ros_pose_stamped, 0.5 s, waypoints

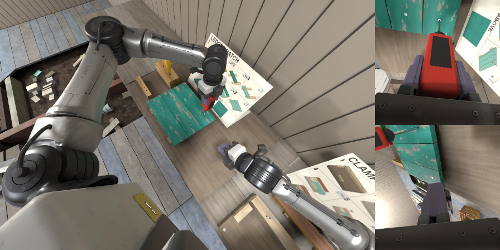R 379 0 205, 19 68 -71, -19 -68 -71, 0. L 503 170 249, -5 -13 -99, 95 -30 -1, 42. Base. Head 41 68. Camera 204 38 708, 29 25 -93, 66 -75 0
right_pose: {position: {x: 0.3786, y: -0.0003, z: 0.2051}, orientation: {x: -0.915, y: 0.125, z: -0.052, w: 0.380}}
right_gripper: {position: 0.0000}
left_pose: {position: {x: 0.5032, y: 0.1703, z: 0.2488}, orientation: {x: 0.803, y: 0.592, z: -0.059, w: 0.036}}
left_gripper: {position: 0.0418}
base: {forward: 0.0000, left: 0.0000, turn_left: 0.000}
head: {pan: 0.719, tilt: 1.183}

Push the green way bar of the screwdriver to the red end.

right_pose: {position: {x: 0.3772, y: -0.0012, z: 0.2051}, orientation: {x: -0.915, y: 0.126, z: -0.050, w: 0.381}}
left_pose: {position: {x: 0.5126, y: 0.2124, z: 0.2761}, orientation: {x: 0.795, y: 0.602, z: -0.054, w: 0.044}}
left_gripper: {position: 0.0305}
head: {pan: 0.713, tilt: 1.184}
